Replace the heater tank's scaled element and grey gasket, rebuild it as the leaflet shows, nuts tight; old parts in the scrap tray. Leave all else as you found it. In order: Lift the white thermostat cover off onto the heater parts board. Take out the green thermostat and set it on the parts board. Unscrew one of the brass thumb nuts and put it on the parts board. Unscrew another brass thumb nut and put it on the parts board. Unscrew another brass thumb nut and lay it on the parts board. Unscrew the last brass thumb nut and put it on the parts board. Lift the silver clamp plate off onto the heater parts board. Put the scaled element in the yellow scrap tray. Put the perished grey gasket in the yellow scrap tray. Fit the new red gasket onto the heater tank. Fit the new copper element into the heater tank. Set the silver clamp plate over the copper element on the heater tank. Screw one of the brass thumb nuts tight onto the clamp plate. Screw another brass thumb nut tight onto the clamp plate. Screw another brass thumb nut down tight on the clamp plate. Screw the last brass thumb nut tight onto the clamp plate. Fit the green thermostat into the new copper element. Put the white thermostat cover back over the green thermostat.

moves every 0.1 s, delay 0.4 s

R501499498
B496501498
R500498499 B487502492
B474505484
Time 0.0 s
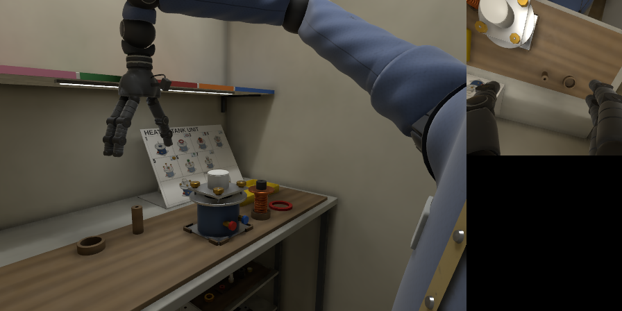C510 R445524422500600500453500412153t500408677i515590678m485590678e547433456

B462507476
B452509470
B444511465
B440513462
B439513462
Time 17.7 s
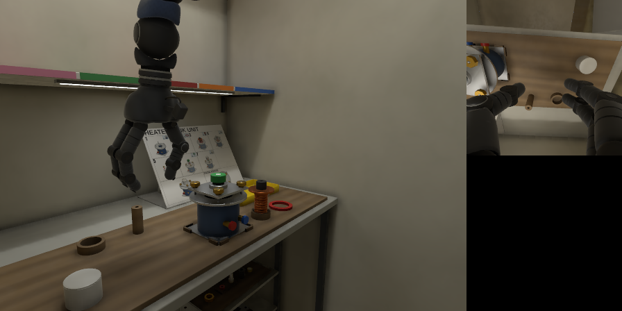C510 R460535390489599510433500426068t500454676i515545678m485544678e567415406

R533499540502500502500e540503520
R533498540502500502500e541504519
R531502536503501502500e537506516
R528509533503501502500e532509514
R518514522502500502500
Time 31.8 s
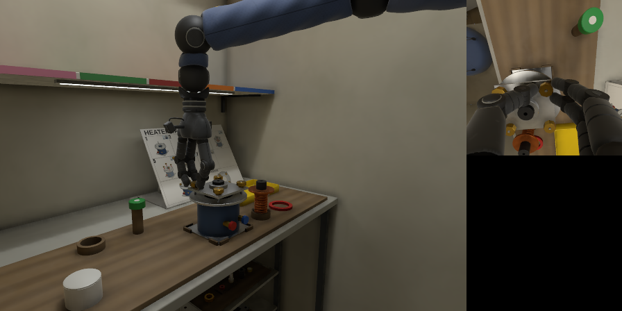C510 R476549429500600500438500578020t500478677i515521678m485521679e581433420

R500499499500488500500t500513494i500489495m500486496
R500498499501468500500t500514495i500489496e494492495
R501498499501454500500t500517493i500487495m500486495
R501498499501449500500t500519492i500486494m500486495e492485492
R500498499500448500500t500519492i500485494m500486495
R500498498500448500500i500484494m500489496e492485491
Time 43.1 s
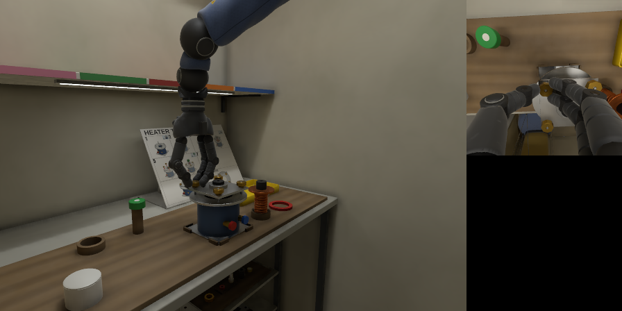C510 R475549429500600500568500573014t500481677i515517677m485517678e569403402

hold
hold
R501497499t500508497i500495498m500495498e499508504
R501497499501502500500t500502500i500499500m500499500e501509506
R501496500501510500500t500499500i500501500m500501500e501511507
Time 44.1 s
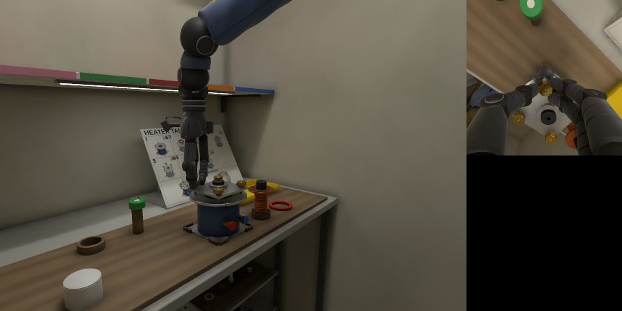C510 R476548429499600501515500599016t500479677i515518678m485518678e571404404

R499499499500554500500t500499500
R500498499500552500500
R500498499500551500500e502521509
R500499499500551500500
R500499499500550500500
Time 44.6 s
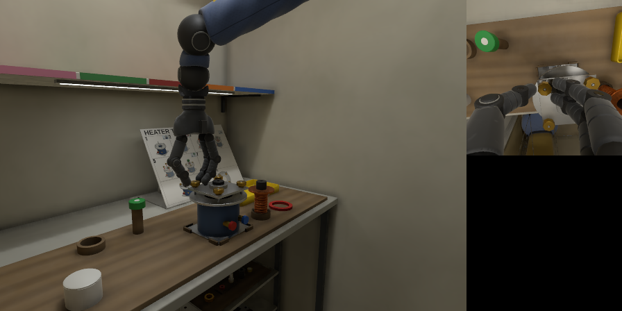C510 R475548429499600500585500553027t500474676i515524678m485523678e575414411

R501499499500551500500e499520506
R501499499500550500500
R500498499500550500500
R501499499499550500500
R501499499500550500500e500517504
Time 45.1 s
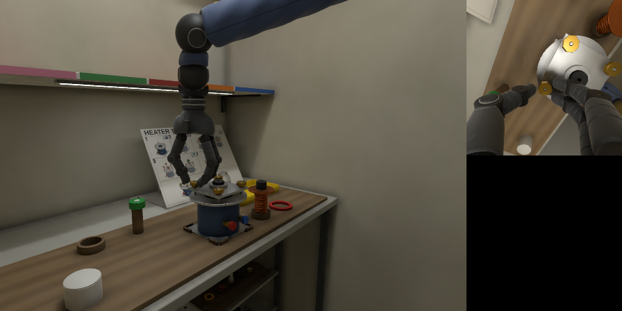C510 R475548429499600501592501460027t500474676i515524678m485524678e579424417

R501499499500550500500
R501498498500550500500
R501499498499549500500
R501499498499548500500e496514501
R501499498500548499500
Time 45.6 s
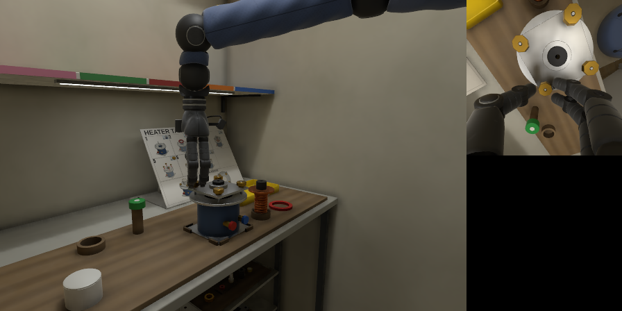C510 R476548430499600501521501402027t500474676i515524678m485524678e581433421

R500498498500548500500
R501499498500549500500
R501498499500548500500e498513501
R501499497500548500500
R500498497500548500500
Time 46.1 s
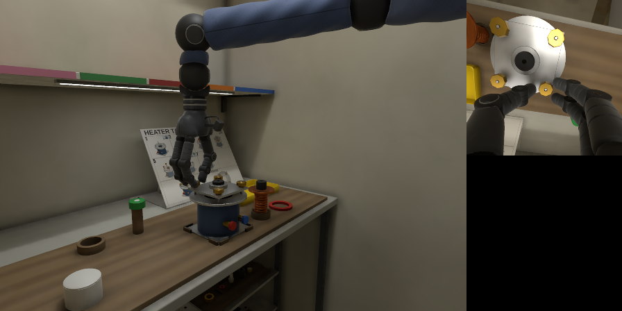C510 R476548430500600501435500424027t500474676i515524678m485524678e582440423

R500499497499548500500e498511500
R500499498500548500500e497505499
R500499498500545500500e496498498
R500500497500539500500e495487496
R500501498500529500500e494484495
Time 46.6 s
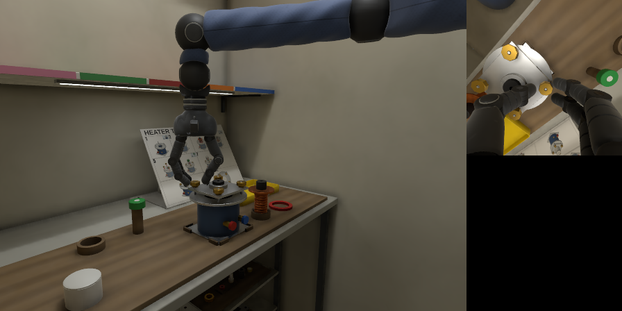C510 R476548429500600501400500506027t500474676i515524678m485524678e583447424

R500499498500514500500
hold
hold
hold
hold
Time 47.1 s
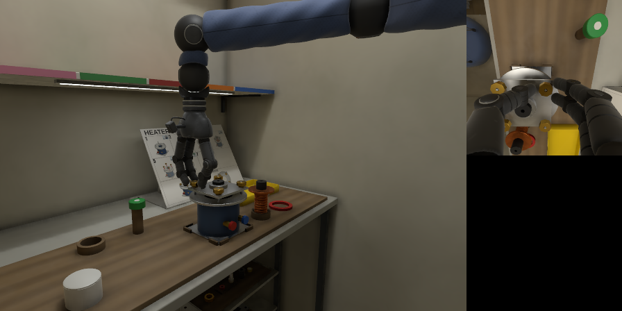C510 R476549429500600501432499574027t500474676i515524678m485524678e582443423

Rt500504500i500496500m500496500
hold
Rt500504500i500496500m500496500
Rt500504500i500496500m500496500
Rt500504500i500496500m500496500
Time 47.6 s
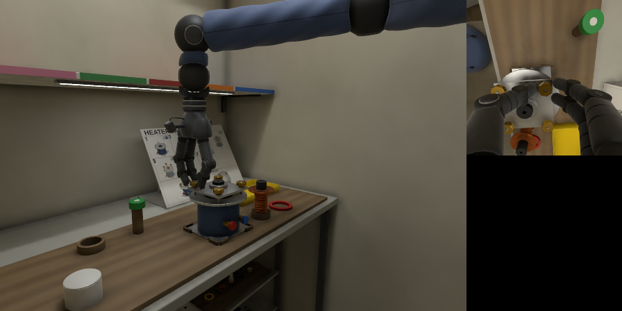C510 R476548429500600500435500576027t500474676i515524678m485524678e582442423

Rt500499500i500496500m500496500
Rt500501500i500499500m500499500
Rt500505498i500497499m500497499
Rt500510497i500495498m500495498
Rt500512495i500492497m500492497
R501499499500491500500e496493497
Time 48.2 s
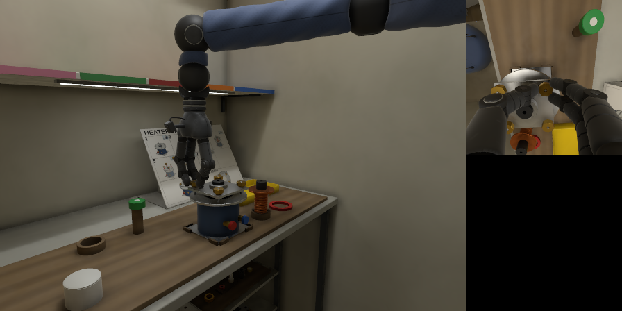C510 R476548429500600500435500576017t500479677i515518678m485518678e582442423

R501499499500471500500t500511496i500491497m500492497
R500498499501455500500e495486495
R500498500501449500500
R500498499500449500500i500492497
R500498499500449500500e494487494
R500498499501449500500
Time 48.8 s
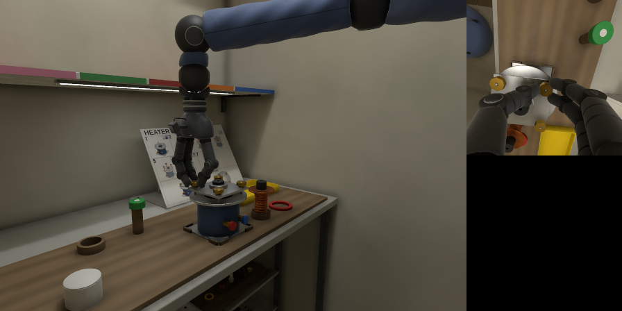C510 R476549429500600500416500555014t500481676i515517678m485517678e582439422

R500498499501449500500
R500498499500449500500e494486493
R499498499500449500500
R499498499501450500500
R500498498501450500500e492486491
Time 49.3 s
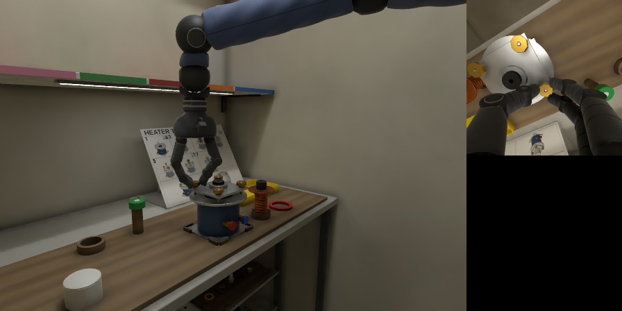C510 R476549430500600501407500463014t500481676i515517677m485517677e581431420

R500498498500450500500
R500498498500449500500e490485489
R500498498501448500500
R500498498501447500500
R500498497500447500500e489485486
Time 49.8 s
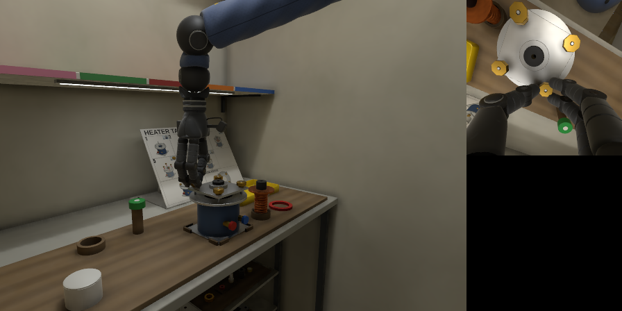C510 R476548430499600501477501403014t500481676i515517677m485517677e578421416

R500498497500447500500
R500498497500446500500
R501498497500446500500
R501498498500448500500
R501498498501450500500e491496492
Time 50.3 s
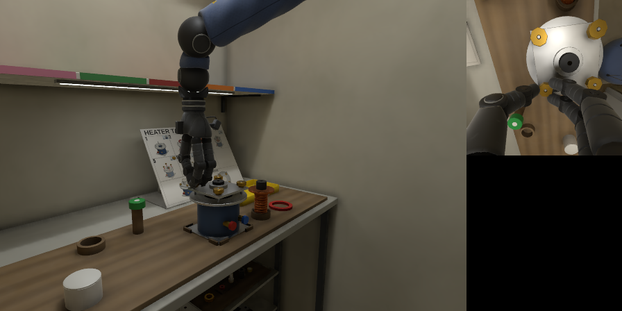C510 R475548430499600500569501427014t500481676i515517677m485516677e574411409

R501498497501451500500e496502499
R502498498500452500500e497505501
R502498498500452500500e498505501
R502498498500451500500e498505501
R502498498500452500500e497505501
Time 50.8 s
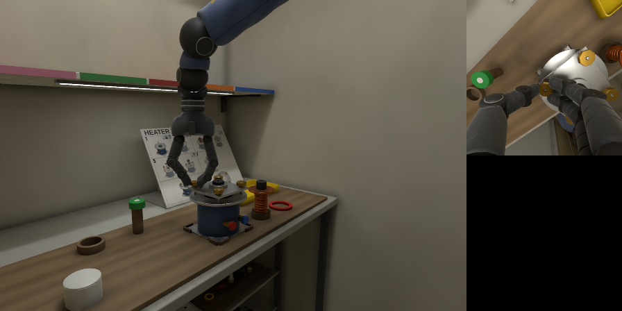C510 R475548429500600500599500517014t500481676i515517677m485516677e569403402

R502498498500452500500e496505500
R502498499500454500500e497505500
R501498499501468500500e497505501
R501498499501487500500
hold
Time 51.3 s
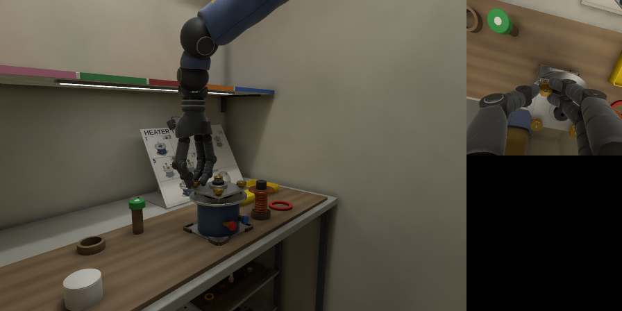C510 R476548429500600500547500588014t500481676i515517677m485516677e570403402

hold
Rt500508497i500495498m500496498
R501497499500502500500t500502500i500499500m500499500e500511506
R500496499500510500500t500499500i500501500m500501500e506521515
R500496499500521500500t500497500i500502500m500502500e507524517
R500497499500536500500t500497500i500503500m500503500
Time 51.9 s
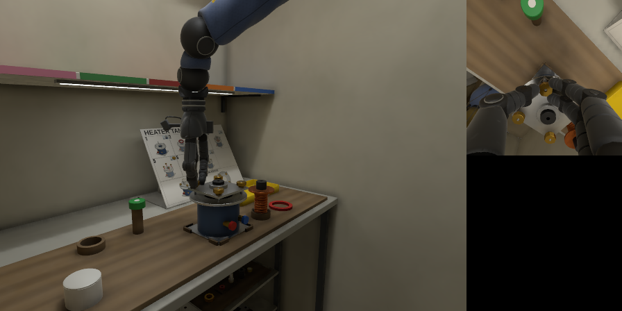C510 R476548429500600500510500599014t500481676i515517677m485516677e570403402

R499498499500547500500t500497500i500504500m500504500
R499499498500552500500t500497500
R499499499500553500500
R500499499500553500500m500502500
R500499499500553500500i500501500m500502500e500521508
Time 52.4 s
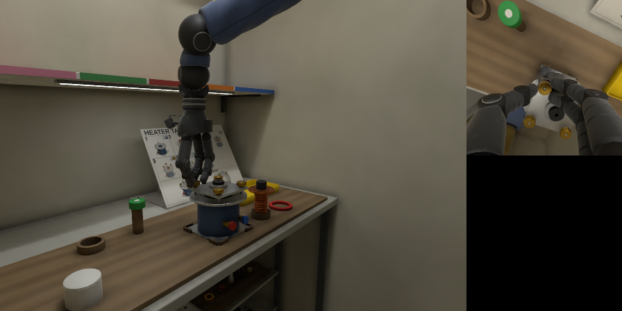C510 R476547429500600500549500587020t500477677i515520678m485519678e574410409

R500498499500552500500i500501500
R499498499500551500500i500501500
R500499499499551500500i500501500m500501500
R501499499499551500500
R501499500500550500500e498517504
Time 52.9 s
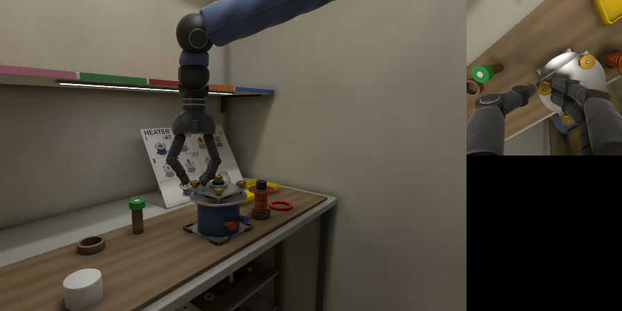C510 R475547429499600500600501507026t500474677i515523678m485523678e578420415

R500499499500550499500
R500498498500550500500
R501499498500551500500
R502499499500550500500
R501499499500549500500e498515502
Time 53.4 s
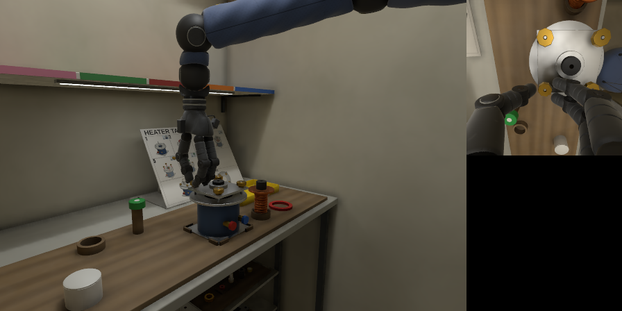C510 R476548430499600500563501422027t500474677i515524678m485524678e581430420

R501499498500549500500
R501498498500549500500
R501499498499548500500
R500499498499546500500e496507499
R501501498500541499500e493491495
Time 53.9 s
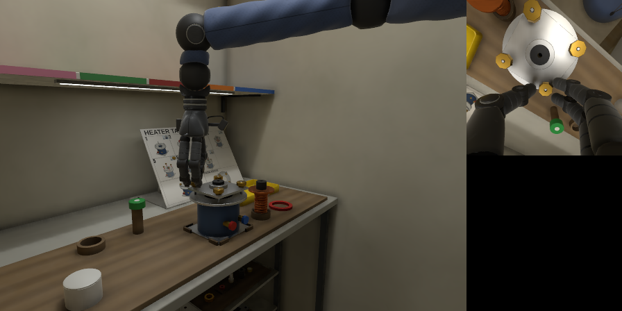C510 R476547430499600501474501403027t500474677i515524678m485524678e582438423

R500500498500531500500e492485494
R500499498500516500500
hold
hold
hold
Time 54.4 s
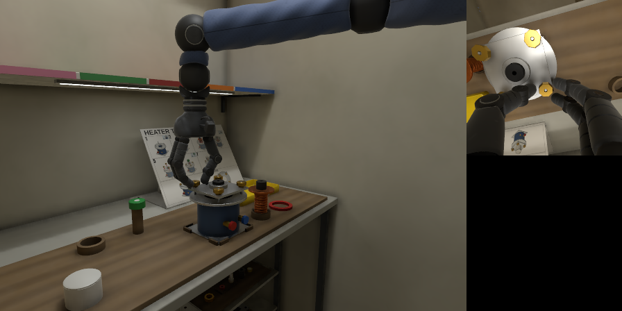C510 R476548430500600501411500454027t500474677i515524678m485524678e582441423

hold
Rt500505500i500495500m500496500
hold
Rt500505500m500496500
Rt500505500i500495500m500496500
Rt500501500i500499500m500496500
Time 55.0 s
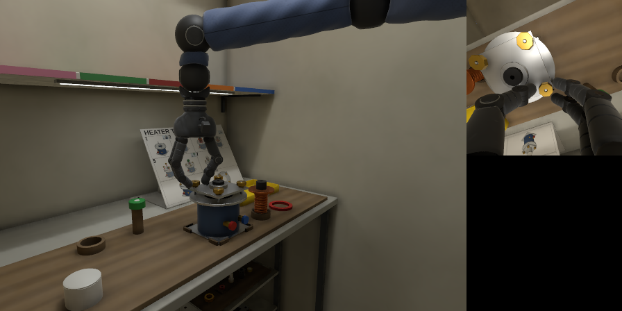C510 R476548430500600501408500462027t500474677i515524678m485524678e582438422

Rm500496501
Rt500506498i500496499m500497499
Rt500514495i500490497m500493497
Rt500517493i500488495m500490495
hold
R500499498501492500500t500516494i500488496m500489496e496491496
R500498499501474500500t500516494e493479492
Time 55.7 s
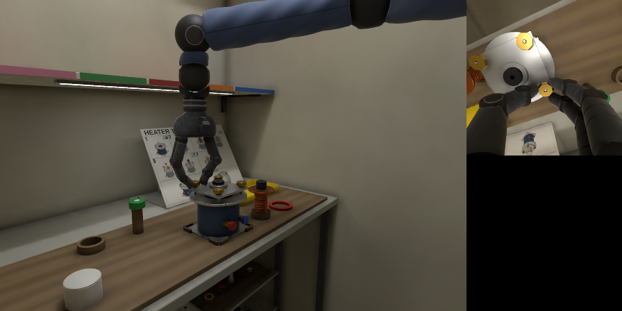C510 R476548430500600501408500462018t500479677i515519678m485518679e582438422

R499498499500458500500t500517493i500487496m500488496
R499498499500451500500e495487494
R499498499500450500500t500518492
R500498499500453500500
R500498498500456500500
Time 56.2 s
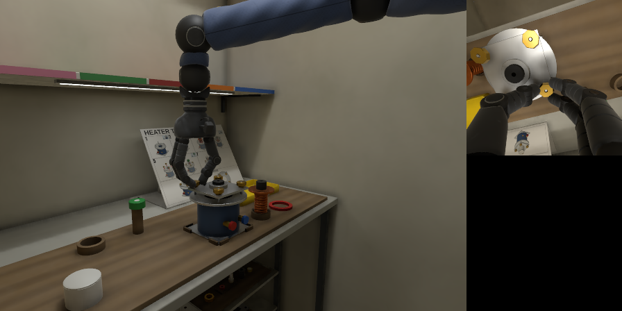C510 R477549430500600501416501446013t500482676i515517678m485518677e581433421

R500498498500457500500
R500498497501454500500
R500498497501451500500
R500498497500449500500
R500498497500449500500e491485489
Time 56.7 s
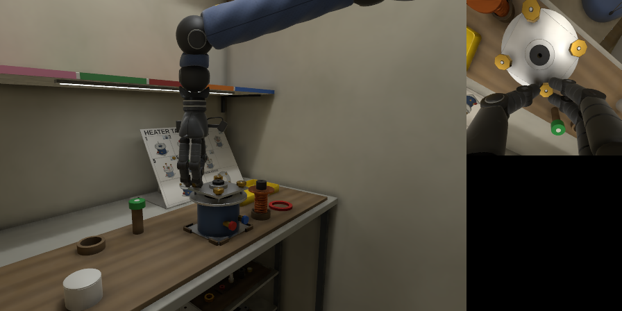C510 R476548430499600500489500401013t500482676i515517678m485517678e579426418

R501498497500449500500
R501498497500447500500
R501498497500447500500e489484486
R502498497500447500500
R502498497501448500500
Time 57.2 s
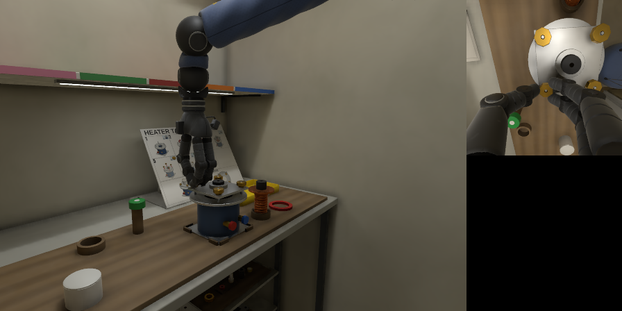C510 R475548430499600500572501431013t500482676i515516678m485517677e576417413

R502498497501449500500
R503498498500451500500
R502498498500452500500e494497494
R502499498500454500500e497504500
R503499499500454500500e498505501
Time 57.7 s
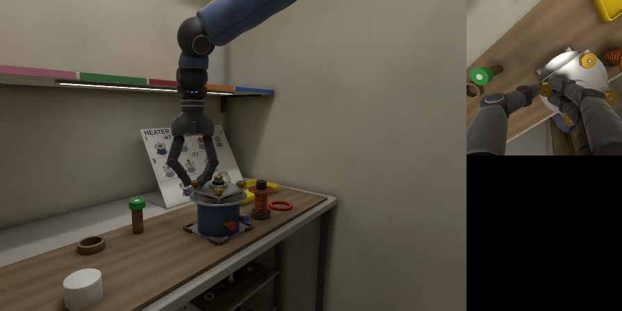C510 R475548429500600500597500523013t500481676i515516678m485517677e571407406

R503498499500453500500e498504501
R502498499500463500500e497505501
R502498499500481500500
hold
hold
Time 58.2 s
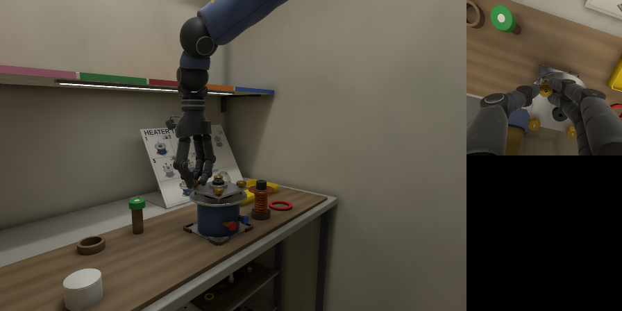C510 R476548429500600500542500591013t500481676i515516678m485517678e569403402

R501497499e498508503
R501495499e500510506
R501488500e503508507
R500480498501502500500e504505506
R494478488501510499500e499504501
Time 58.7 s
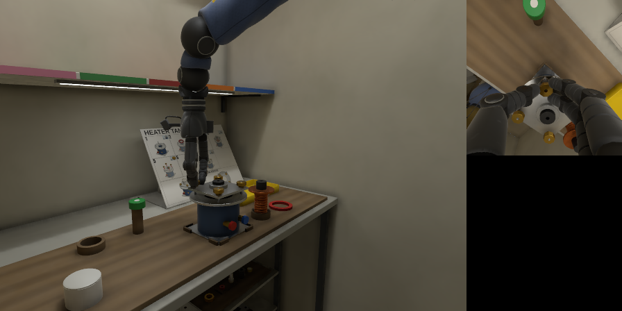C510 R476548429500600500508500600013t500482676i515516678m485517678e570402402

R485481476500520499500t500517493m500487495
R478489469500531500500
R476495467500540500500
R478499467500544500500
R478499467500545500500
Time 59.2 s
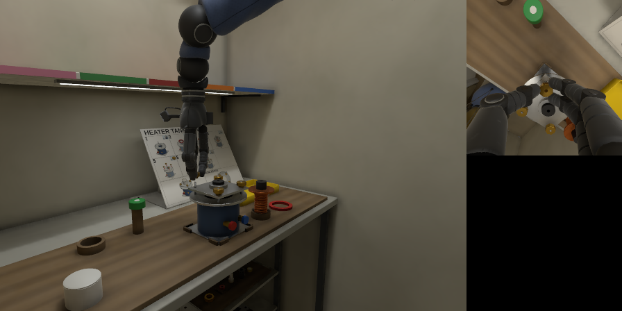C510 R475541427500600501515499599013t500482676i515517678m485517678e573403405

R478499467500545500500
R478498467500544500500
R477500467500544500500e479522492
R478504467500544500500e478523491
R480512471500545500500e479529493
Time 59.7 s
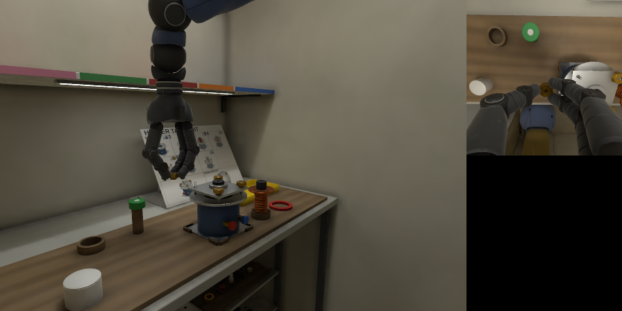C510 R463539411500600500577500564013t500482676i515517678m485517678e566411404

R484522475500545500500e481536496
R488530481500544500500e484539498
R491533486500544501500e486539499
R494535490500544501500
R496536492500544501500
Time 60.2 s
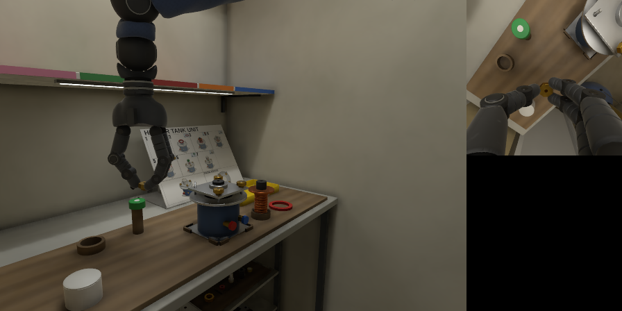C510 R451541394500600500599500486013t500482676i515517678m485517678e556422400

R497537495500544500500
R498537496500543500500e493538498
R499534497500532500500e494523497
R500529498501520500500e493515495
R500519498501509501500e496512497
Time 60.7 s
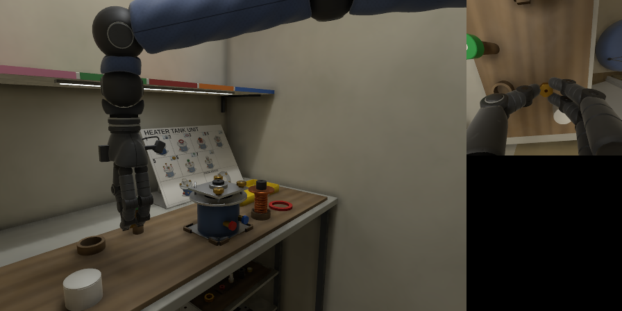C510 R446560388499600500556501417013t500482676i515517678m485517678e550443401

R501513498e498512499
R500505499e498507499
R500500498500500500500
hold
hold
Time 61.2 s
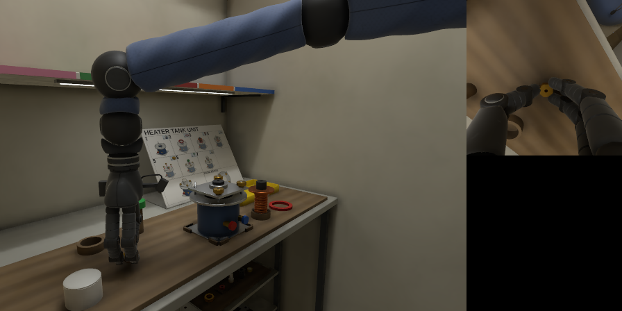C510 R445578387500600501509501400013t500482676i515517678m485517678e547455400

R500499499t500512495i500490496m500490496
Rt500504499i500497499m500496499
Rt500499500i500501500m500501500
Rt500498500i500502500m500502500
Rt500497500i500503500m500504500
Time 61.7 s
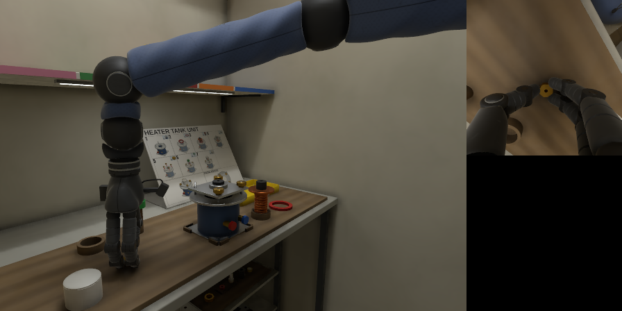C510 R445579387499600501508501400013t500482676i515517678m485517678e547456399

Rt500496500i500504500m500504500
Rt500495500i500507500m500506500
Rt500494500i500507500m500504500
Rt500495500i500504500m500502500
Rt500496500i500502500
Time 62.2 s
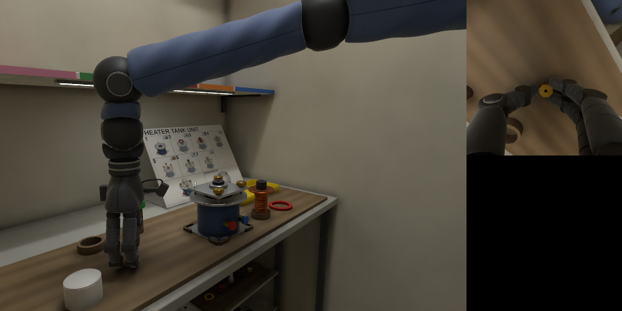C510 R445579387499600501509501400018t500479677i515519678m485520678e547456400

Rt500499500
hold
R500498498t500507498i500495499m500495499
R500493498t500513496i500490497m500490497
R501485499500502500500t500517494i500487496m500487496
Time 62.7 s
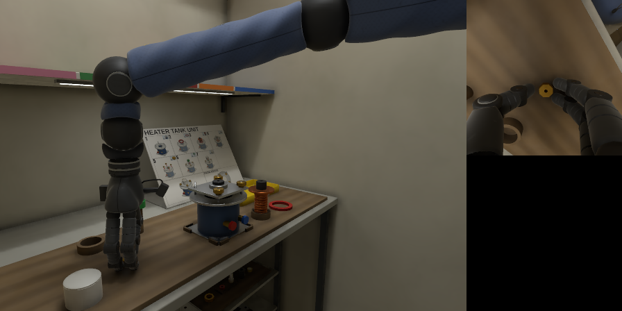C510 R445579387499600501509501400031t500472676i515525678m485525678e547456399

R501474499500510500500t500497502i500503501m500504501
R501464499500519500500e501480499
R502455500500529500500t500489504e501467497
R504448501500536500500m500504501e503457496
R508446504500539499500e507455497
R513449507499539499500e511457499
